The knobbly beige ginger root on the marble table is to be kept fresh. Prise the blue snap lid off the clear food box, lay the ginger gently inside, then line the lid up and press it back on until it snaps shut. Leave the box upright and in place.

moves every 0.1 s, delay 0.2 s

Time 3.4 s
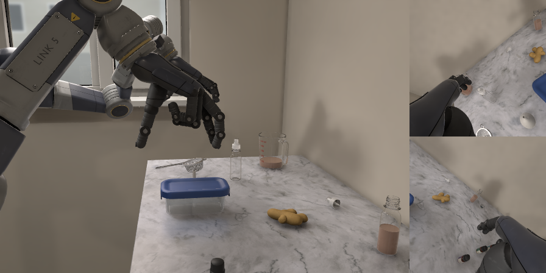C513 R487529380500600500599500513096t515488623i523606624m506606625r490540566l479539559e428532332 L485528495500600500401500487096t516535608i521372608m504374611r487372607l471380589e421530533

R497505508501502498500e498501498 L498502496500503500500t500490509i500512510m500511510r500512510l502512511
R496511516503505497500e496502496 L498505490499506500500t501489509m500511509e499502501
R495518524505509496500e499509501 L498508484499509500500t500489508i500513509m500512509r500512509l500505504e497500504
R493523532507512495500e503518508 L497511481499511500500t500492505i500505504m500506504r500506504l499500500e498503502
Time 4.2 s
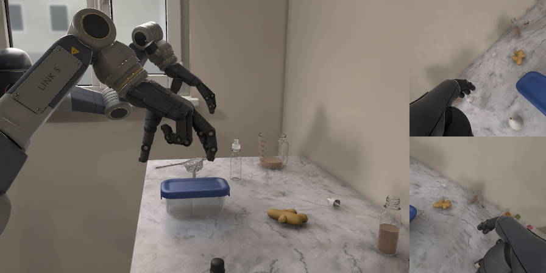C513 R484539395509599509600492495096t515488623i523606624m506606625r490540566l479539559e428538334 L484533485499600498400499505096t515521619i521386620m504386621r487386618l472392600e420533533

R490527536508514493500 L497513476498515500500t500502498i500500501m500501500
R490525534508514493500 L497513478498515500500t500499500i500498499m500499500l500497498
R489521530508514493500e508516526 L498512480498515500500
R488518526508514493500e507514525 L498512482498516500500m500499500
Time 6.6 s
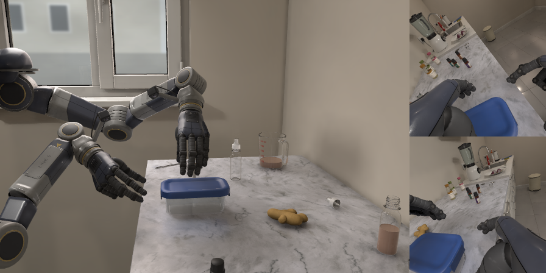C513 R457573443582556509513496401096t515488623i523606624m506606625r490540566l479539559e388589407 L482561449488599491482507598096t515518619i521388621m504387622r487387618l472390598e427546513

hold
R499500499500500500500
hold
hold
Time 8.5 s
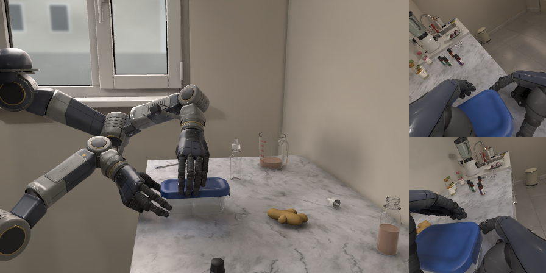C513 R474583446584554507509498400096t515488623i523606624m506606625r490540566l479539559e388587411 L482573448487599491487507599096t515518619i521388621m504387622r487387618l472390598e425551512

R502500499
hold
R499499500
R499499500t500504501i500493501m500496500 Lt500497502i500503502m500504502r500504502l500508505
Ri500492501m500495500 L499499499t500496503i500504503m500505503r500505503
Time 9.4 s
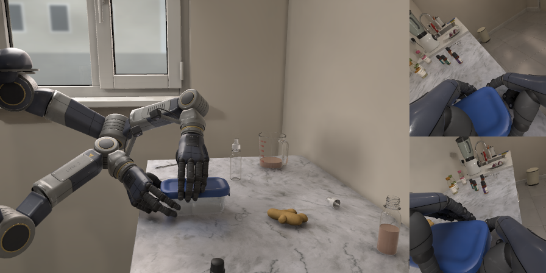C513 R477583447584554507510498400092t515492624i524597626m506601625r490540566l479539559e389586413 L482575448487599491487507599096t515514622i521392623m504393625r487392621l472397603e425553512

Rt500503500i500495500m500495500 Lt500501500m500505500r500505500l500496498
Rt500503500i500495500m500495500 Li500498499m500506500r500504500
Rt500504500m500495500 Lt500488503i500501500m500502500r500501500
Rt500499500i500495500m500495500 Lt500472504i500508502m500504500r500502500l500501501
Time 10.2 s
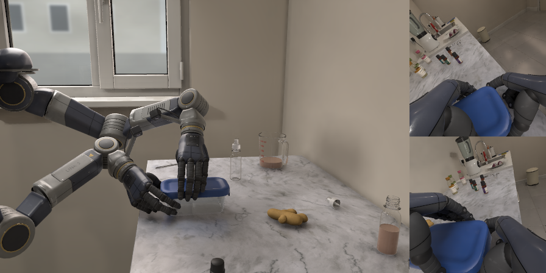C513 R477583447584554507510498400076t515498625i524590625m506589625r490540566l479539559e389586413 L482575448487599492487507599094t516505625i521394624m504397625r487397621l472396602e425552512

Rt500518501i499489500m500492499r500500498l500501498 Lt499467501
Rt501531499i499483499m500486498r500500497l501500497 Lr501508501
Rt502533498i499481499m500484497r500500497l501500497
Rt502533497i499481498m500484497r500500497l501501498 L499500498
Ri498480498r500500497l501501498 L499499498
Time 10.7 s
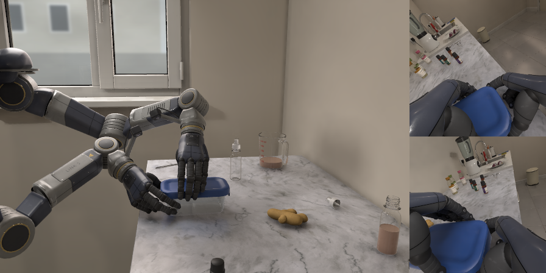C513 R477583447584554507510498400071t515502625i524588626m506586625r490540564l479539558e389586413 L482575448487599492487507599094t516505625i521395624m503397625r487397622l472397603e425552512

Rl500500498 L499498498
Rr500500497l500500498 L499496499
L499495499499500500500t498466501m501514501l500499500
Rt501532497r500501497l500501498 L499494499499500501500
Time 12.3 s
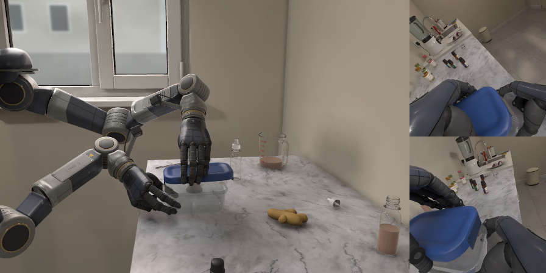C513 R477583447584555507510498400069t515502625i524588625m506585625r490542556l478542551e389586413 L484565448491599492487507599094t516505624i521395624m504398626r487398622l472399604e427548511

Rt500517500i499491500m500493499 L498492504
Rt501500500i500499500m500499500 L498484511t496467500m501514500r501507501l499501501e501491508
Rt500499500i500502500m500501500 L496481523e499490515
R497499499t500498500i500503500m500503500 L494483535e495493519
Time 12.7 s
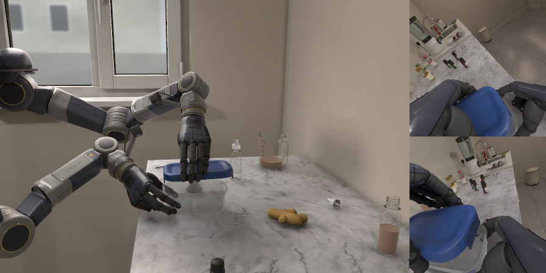C513 R477583447584555507510498400070t515501625i524588625m505585625r490542556l478542551e389586413 L484563450491599492487507599094t516505624i521395624m504398626r487398622l472399604e427547512

R488497499t500498500i500504500m500504500 L494482542t498467501l500501500e493494520
R478495499t500492499i500510500m500512500r500499502l500499501 L494481544e493492520
R471490497t500491499m501514501r500497503l501498505 L494483540l500497498e494491518
R468482496t500495499m501511500r500499506l500499504 L494486533500500501500l499496497
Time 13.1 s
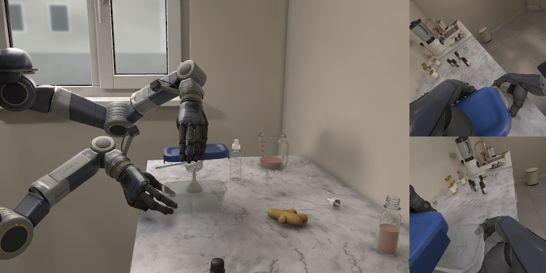C513 R474583447584554507510498400078t515498625i524592625m505589625r490542556l478542551e389587412 L482556466491599492487507599094t514506624i521396624m504398626r487398622l472398604e425544520

R475467497t500499500i500504500r500499504l501498504e495498508 L496489524
R487455498499500500500r500500503l500499504e494492521 L498492516
R500454496497496502500r500500502l501499504e497489524 L499496508t500467501i499516503l501499500
R512461493494492505500r500500502e505490518
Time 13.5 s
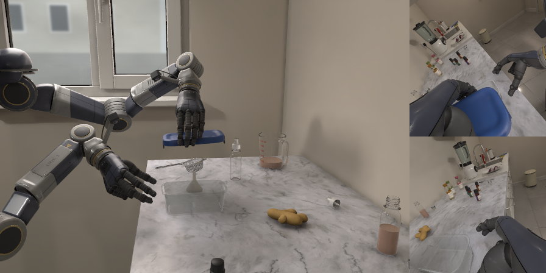C513 R462572446584554508510498401096t515491624i524602625m506602625r490540562l479539556e385588412 L480550479491599491487507599094t513506624i521396624m504398625r488397622l471395601e422541527

R523476491492488506500r500500502
R530490491492486507500r500500502l500500501 Lt501467501l500501501
R533497491491486507500r500500502
R533498491491486507500 Ll500502501
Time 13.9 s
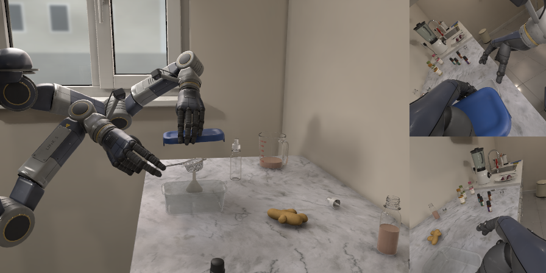C513 R469558444577562513525490404096t515491624i524603625m506602625r490540564l479539559e386584419 L480550481491599491487507599094t513506624i521396624m504398625r488397622l472394601e422540527

R533499492491486507500 L498499499
R532498492491485508500
R533498492491485508500
R534499492492486507500 Lt501467501l500499499
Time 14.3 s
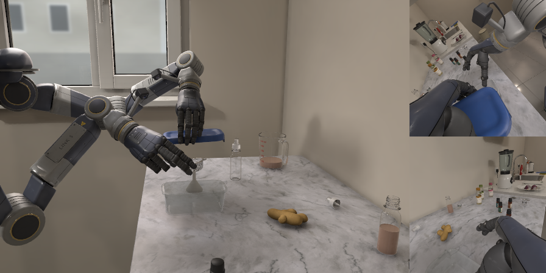C513 R484558441566573519546481413096t515491624i524603625m506602625r490540566l479539560e393582420 L480549481491599492487507599094t514505624i521396624m504398625r488397622l472396602e422540527

R533500492492486507500
R533499492491485508500
R533498492491485508500
R533499492491486507500
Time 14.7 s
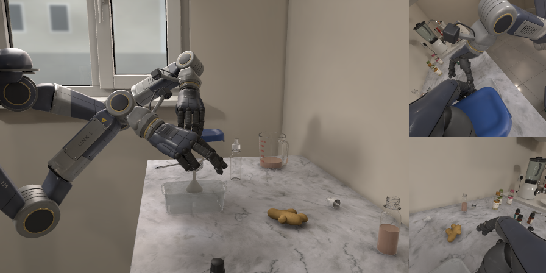C513 R498558438552583522566477428096t515491624i524603625m506602625r490540566l479539560e402578421 L480550481491599492487507599094t515505624i521396624m504398625r488397622l472395601e422540527

R534499493492486507500
R534500493492485508500
R533502493491485508500
R533505493491486507500
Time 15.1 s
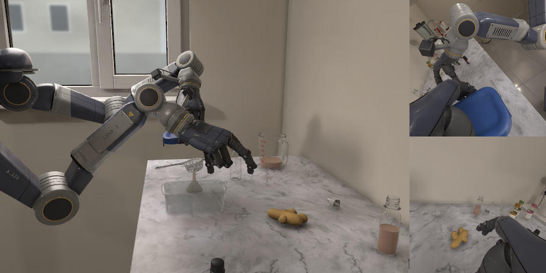C513 R513558435537591519582477448096t515491624i524603625m506602625r490540566l479539560e414571422 L480549481491599492487507599094t515505624i521396624m504398625r488398622l472395601e422540527

R533508493492486507500
R533512493492486508500
R534515493491486508500
R533518494491486507500
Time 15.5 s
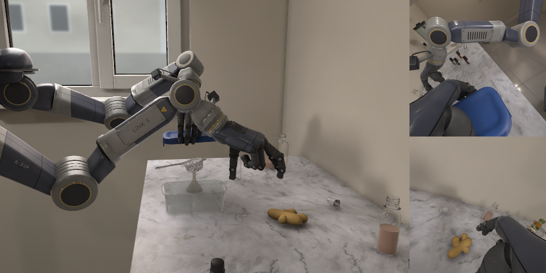C513 R528561432522597513594482471096t515491624i524603625m506602625r490540566l479539560e426561419 L480549481491599492487507599094t515505624i521396624m504398625r488398622l472395601e422540527

R530518494492487506500
R526517495494488506500
R519513497496491504500
R511508497497495502500
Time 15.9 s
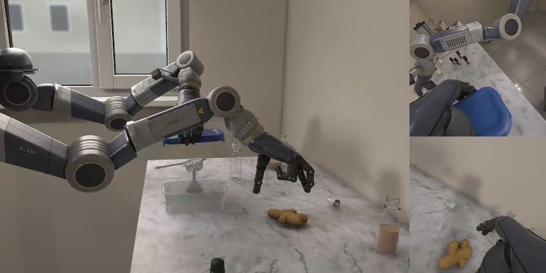C513 R542568430510599503599491492096t515491624i524603625m506602625r490540566l479539560e437548414 L480550481491599492487507599094t515505624i521396624m504398625r488398622l472395601e422540527

R504504498498497501500
hold
hold
hold
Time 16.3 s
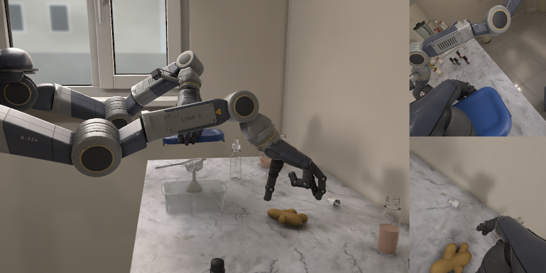C513 R546571429506600499600494501096t515491624i524603625m506602625r490540566l479539560e443539410 L480549481491599492487507599094t515505624i521396624m504398625r488398622l472395601e422540528

R498500500
hold
Ri499500500r500500501
Rt500499500i498501500m499502501r500498512l501499504
Rt500497499i498502499m498503500r498512540l501501526 Lt500468501r501508501
Ri498503499m498504500r496545554l497524546
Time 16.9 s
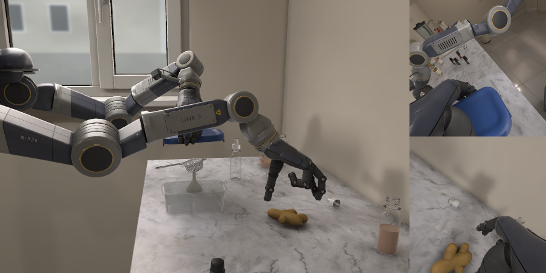C513 R546571429506600499600494500096t515491624i524603625m506602625r491540567l479539560e443539410 L480549481490599492487507599094t515505624i521396624m504398625r488398622l472395601e422540527

Rr496565540l491558539
Rr499555515l491560517
Rr501522500l497537499
Rr501509498l501515495
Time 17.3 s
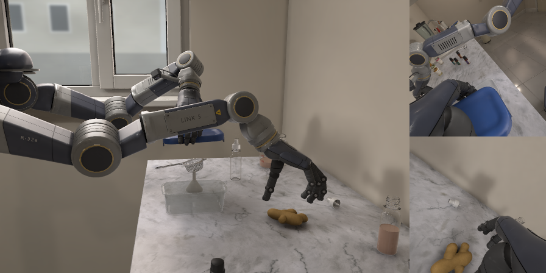C513 R546571429506600499600494500096t515488623i521605624m504606625r486590624l473576609e443539410 L480549481491599492487507599094t516506624i521396624m504398625r488398622l472395601e422540528

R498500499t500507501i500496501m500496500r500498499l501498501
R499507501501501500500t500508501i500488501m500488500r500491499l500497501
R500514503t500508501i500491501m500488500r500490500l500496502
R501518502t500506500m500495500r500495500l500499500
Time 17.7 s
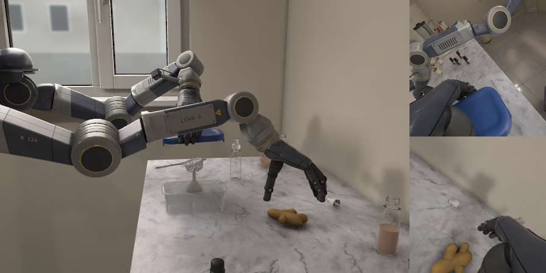C513 R547572429506600499600494500096t515492624i521603625m504604625r487602622l472598606e443539410 L480549481491599492487507599094t516506624i521396624m504398625r488398622l472395601e422540528

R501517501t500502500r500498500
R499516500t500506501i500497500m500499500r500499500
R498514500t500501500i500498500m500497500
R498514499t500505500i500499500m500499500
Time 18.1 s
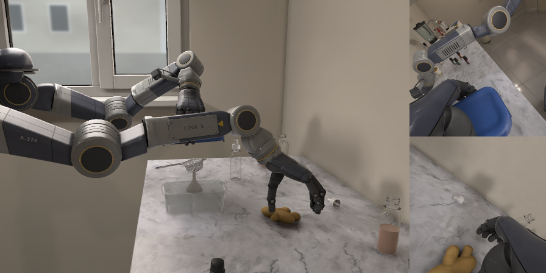C513 R548580431506600500600494500082t515499624i521595626m504596625r488594621l472594607e443539409 L480550481490599492487507599094t516506624i521396624m504398625r488398622l472395601e422540528

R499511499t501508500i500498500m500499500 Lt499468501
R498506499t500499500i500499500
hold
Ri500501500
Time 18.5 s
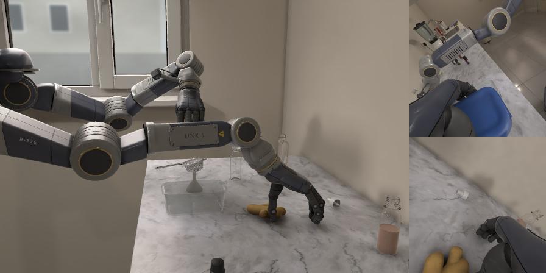C513 R548586431506600500600494500073t515506625i521593626m504594625r488594621l472595607e443540408 L480549481491599492487507599094t516506624i521396624m504398625r488398622l472395601e422540528

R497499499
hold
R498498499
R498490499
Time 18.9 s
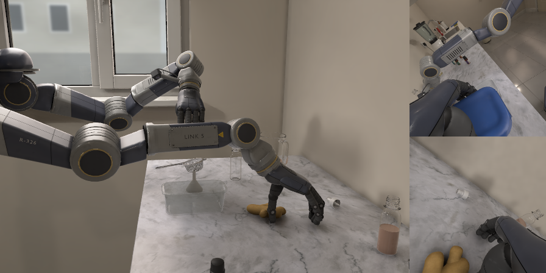C513 R548586431506600500600494500077t514501625i521593626m504594625r488594621l472595607e443541408 L480549481491599492487507599094t515506624i521396624m504398625r488398622l472395601e422540528

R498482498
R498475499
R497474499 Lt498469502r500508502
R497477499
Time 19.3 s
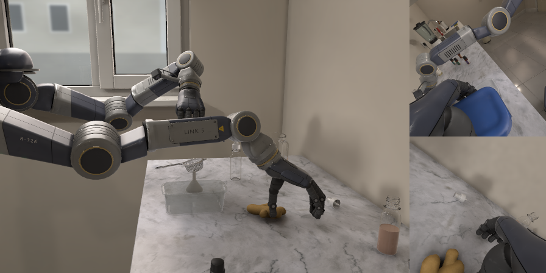C513 R548581430506600500600494499077t514501625i521593626m504594625r488594621l472595607e443540409 L480550481490599492487507599094t515506624i521396624m504398625r488398622l472395601e422540528

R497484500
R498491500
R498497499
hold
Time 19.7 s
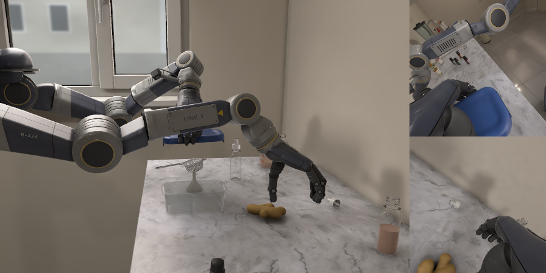C513 R548572431506600500600494500077t514501625i521593626m504594625r488594621l472595607e444537409 L480549481491599492487507599094t515506624i521396624m504398625r487398622l472395601e422540528

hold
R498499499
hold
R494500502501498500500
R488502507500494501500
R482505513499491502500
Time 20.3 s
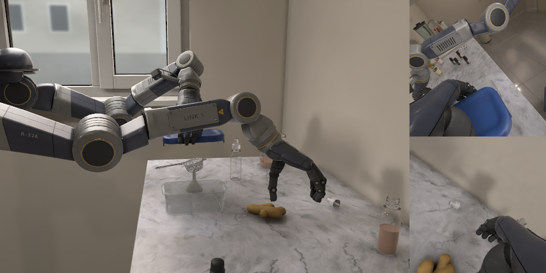C513 R548572431506600500600494500077t514501625i521593626m504594625r488594621l472595607e444536409 L480549481491599492487507599094t515506624i521396624m504398625r487398622l472395601e422540528

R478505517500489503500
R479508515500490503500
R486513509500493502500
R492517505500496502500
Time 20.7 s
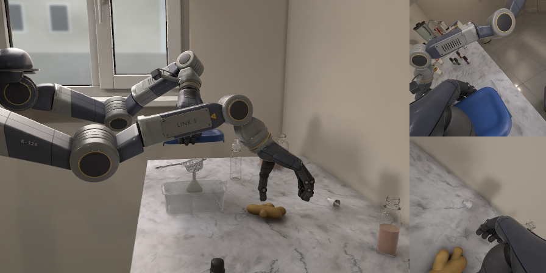C513 R541574436503600500599497512077t514501625i521593626m504594625r488594621l472595607e440543412 L480549481490599492487507599094t515506624i521396624m504398625r487398622l472395601e422540528

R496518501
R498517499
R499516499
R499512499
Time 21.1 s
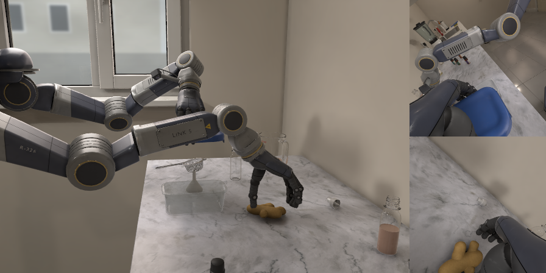C513 R537581439500600500598500519077t514501625i521593626m504594625r488594621l472595607e438548413 L480549481490599492487507599094t515506624i521396624m504398625r487398622l472395601e422540527

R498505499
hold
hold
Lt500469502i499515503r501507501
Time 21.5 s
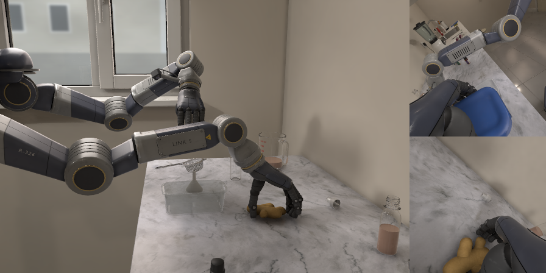C513 R537586439500600500598500519077t514501625i521593626m504594625r488594621l472595607e437550413 L480549481491599492487507599094t515506624i521396624m504398625r487398622l472395601e422540527

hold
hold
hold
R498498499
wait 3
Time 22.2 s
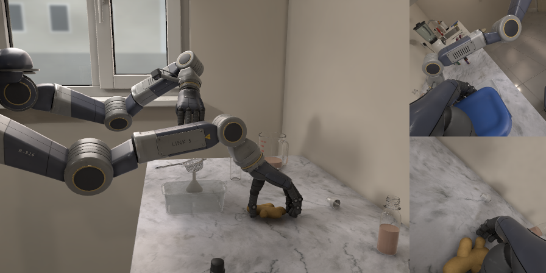C513 R537586439500600500598500519077t514501625i521593626m504594625r488594621l472595607e437550413 L480549481490599492487507599094t515506624i521396624m504398625r487398622l472395601e422540527

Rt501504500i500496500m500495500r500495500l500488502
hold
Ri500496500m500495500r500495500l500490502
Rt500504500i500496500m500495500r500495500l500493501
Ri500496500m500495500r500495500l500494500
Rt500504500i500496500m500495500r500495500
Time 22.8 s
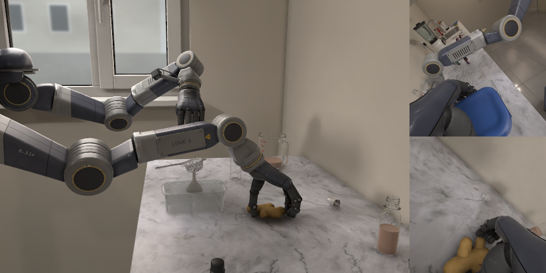C513 R537586439500600500598500519070t515504625i521589626m504589625r488589621l472583609e437550413 L480549481490599492487507599094t515506624i521396624m504398625r487398622l472395601e422540527

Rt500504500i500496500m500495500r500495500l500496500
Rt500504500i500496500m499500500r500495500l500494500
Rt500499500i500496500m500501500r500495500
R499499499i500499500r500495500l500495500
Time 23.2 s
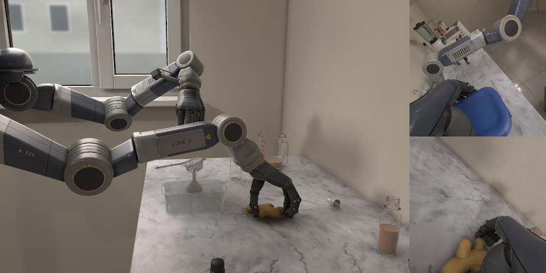C513 R537586439500600500598500519061t515508625i521584626m504584625r488583621l472577609e437550413 L480549481490599492487507599094t515506624i521396624m504398625r487398622l472395601e422540527

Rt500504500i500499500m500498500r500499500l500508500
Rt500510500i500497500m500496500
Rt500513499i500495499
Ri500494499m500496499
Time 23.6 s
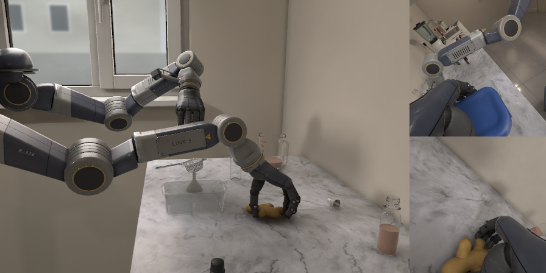C513 R537586439500600500598500519061t515507625i521583626m504585625r488577621l472572609e437550413 L480549481491599492487507599094t515506624i521396624m504398625r487398622l472395601e422540527

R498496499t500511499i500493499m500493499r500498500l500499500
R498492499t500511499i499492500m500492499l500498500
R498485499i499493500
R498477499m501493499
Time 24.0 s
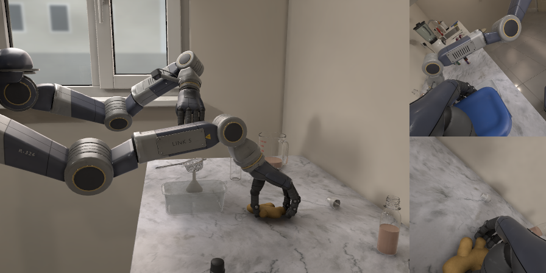C513 R537586439500600500598500519057t515511624i522581625m504584625r488578621l472580609e437550413 L480550481490599492487507599094t515506624i521396624m504398625r487398622l472395601e422540527

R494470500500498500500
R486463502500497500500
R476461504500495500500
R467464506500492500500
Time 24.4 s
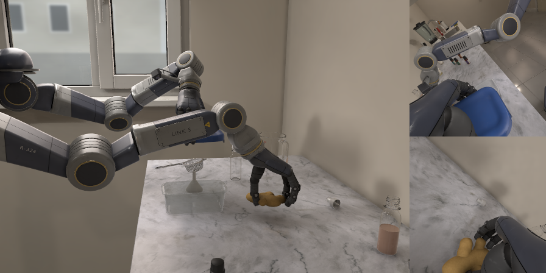C513 R536577439501600500598499520057t515510624i521580625m503583625r488576621l472578609e438547414 L480550481490599492487507599094t515506624i521396624m504398625r487398622l472395601e422540528

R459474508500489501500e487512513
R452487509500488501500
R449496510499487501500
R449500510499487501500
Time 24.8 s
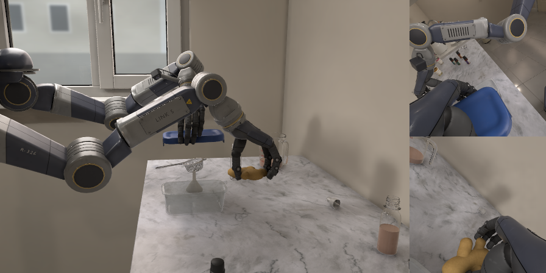C513 R523562442501600501595499531057t515510624i521580625m503583625r488576621l472578609e434551418 L480550481490599492487507599094t515506624i521396624m504398625r487398622l472395601e422540528

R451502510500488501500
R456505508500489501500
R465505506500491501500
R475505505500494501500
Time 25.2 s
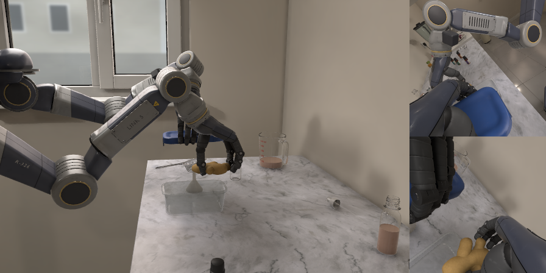C513 R502561446501600500588499548057t515510624i521580625m503583625r488576621l472578609e424562421 L480549481490599492487507599094t515506624i521396624m504398625r487398622l472395601e422540527

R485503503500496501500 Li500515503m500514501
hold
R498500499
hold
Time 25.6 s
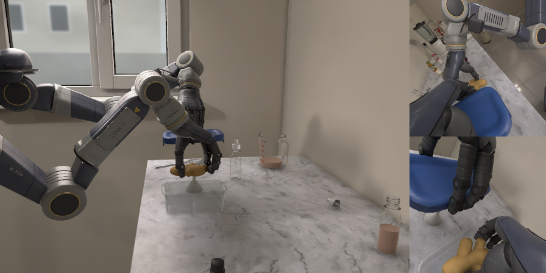C513 R490563448501600500582499557057t515510624i521580625m503583625r488576621l472578609e419568421 L480549481490599492487507599094t515506624i521396624m504398626r487398622l472395601e422540527

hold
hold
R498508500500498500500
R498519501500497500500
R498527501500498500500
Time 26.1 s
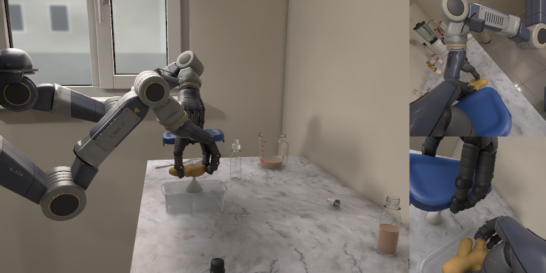C513 R490564448501600500582499557057t515510624i521580625m503583625r488576621l472578609e419568421 L480549481491599492487507599094t515506624i521397624m504398626r487398622l472395601e422540527

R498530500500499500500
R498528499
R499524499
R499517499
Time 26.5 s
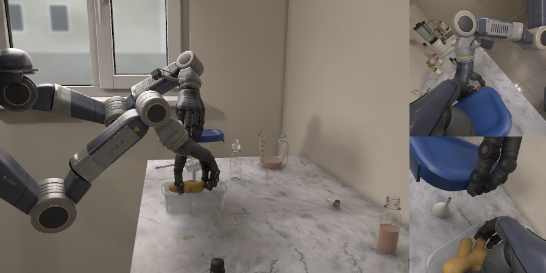C513 R490576449500600500580500559057t515510624i521580625m503583625r488576621l472578609e414573418 L480550481490599492487507599094t515506624i521397624m504398626r487398622l472395601e422540527

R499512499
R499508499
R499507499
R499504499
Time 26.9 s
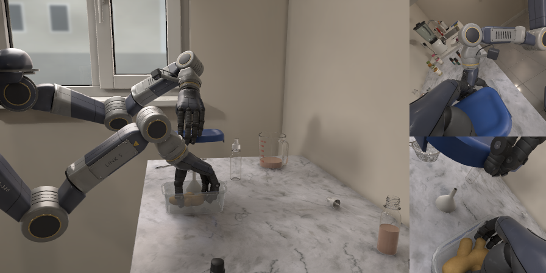C513 R490583449500600500580500559057t515510624i521580625m503583625r488576621l472578609e411577415 L480549481491599492487507599094t515506624i521397624m504398626r487398622l472395601e422540527

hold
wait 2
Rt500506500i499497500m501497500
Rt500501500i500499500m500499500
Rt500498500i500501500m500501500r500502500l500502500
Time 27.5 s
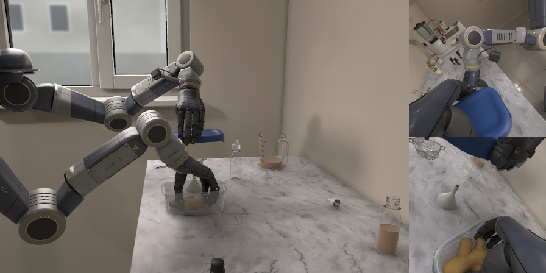C513 R490585449500600500580500559057t515510624i521580625m503583625r488576621l472578609e410578415 L480549481491599492487507599094t515506624i521397624m504398626r487398622l472395601e422540527

Rt500497500i500503500m500503500r500503500l500503500
Rt500497500i500504500m500504500r500505500l500505500
Rt500495500i500508500m500506500r500510500l500510500
Rm500503500r500511500l500511499
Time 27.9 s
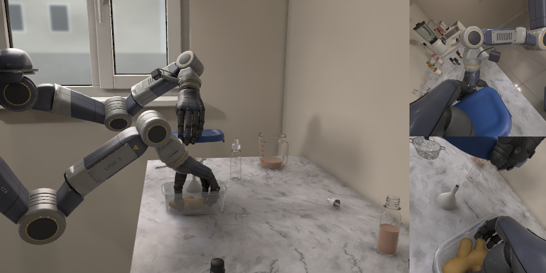C513 R490585449500600500580500559061t515508624i521582626m503585626r488578621l472580609e410578415 L480549481490599492487507599094t515506624i521397624m504398626r487398622l472395601e422540527

Rt500498500
hold
hold
R499496499m501500500
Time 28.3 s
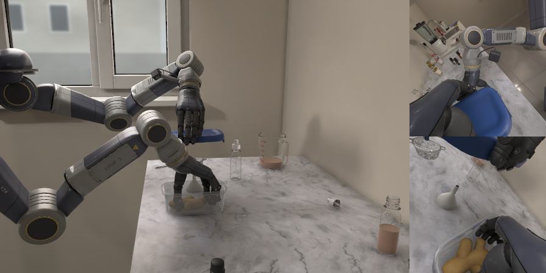C513 R490585449500600500580500559071t515504624i521589626m503590626r488589622l472591609e410578415 L480549481491599492487507599094t515506624i521397624m504398626r487398622l472395601e422540527

R499489499e504494506
R499481499
R499476500l500501500
R499473499
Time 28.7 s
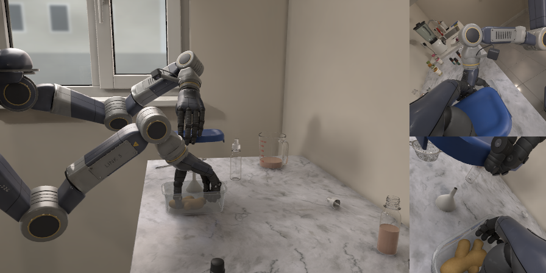C513 R490582449500600500580500559071t515504624i521590626m504590626r488590621l472591609e410577416 L480549481490599492487507599094t515506624i521397624m504398626r487398622l472395601e422540527

R499467499
R499468499
R499476499
R499486499
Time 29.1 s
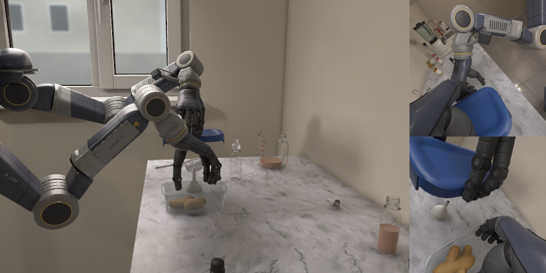C513 R490569449501600500580499559071t515504624i521590626m504590626r488590621l472592608e415572419 L480550481491599492487507599094t515506624i521397624m504398626r487398622l472395601e422540527

R499493499
hold
hold
hold
